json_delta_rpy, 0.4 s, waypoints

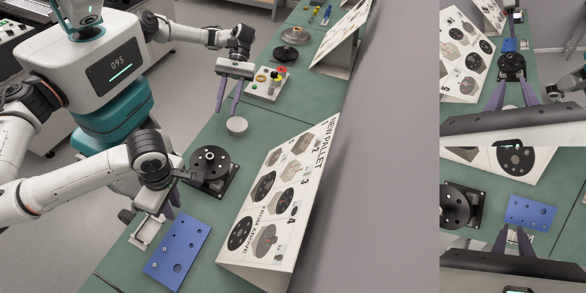R 480 -250 109, 0 0 -100, 12 -99 0, 25. L 452 110 147, 12 -78 -61, -99 -15 0, 40. Base. Camera 710 -409 695, -29 54 -79, 89 46 -1

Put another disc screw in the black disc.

{"right": {"position": {"x": 10.7, "y": -80.3, "z": -53.9}, "rotation": {"roll": -0.2, "pitch": -0.1, "yaw": -6.9}}, "left": {"position": {"x": 0.1, "y": 0.1, "z": -0.1}}}
